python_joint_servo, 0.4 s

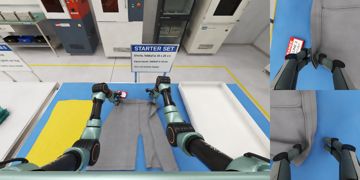R joints 32 -7 65 3 -91 4, 602 -135 27, 9 17 -98, 100 -1 9, 48, tips 0 -33 145, 12 32 147, -12 32 147. L joints 19 -5 85 15 -88 2, 577 125 48, 25 -34 -90, -97 -4 -26, 0, tips 0 5 142, 12 -8 145, -12 -8 145. Torso joints 758. Base. Head 0 50. Camera 131 0 715, 64 0 -77, 0 -100 0
right.servo_j([0.553, -0.128, 1.128, 0.061, -1.583, 0.067])
right.gripper.move(0.048)
right.move_thumb(0.000, -0.033, 0.145)
right.move_index(0.012, 0.032, 0.147)
right.move_middle(-0.012, 0.032, 0.147)
left.servo_j([0.327, -0.087, 1.483, 0.263, -1.534, 0.041])
left.gripper.move(0.000)
left.move_thumb(0.000, 0.005, 0.142)
left.move_index(0.012, -0.008, 0.145)
left.move_middle(-0.012, -0.008, 0.145)
torso.move(0.758)
base.move(0.000, 0.000, 0.000)
head.move(0.001, 0.874)

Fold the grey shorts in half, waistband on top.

right.servo_j([0.559, -0.127, 1.119, 0.062, -1.579, 0.067])
right.gripper.move(0.062)
right.move_thumb(0.000, -0.040, 0.145)
right.move_index(0.012, 0.039, 0.147)
right.move_middle(-0.012, 0.038, 0.147)
left.move_thumb(0.000, -0.010, 0.134)
left.move_index(0.012, 0.005, 0.139)
left.move_middle(-0.012, 0.006, 0.139)
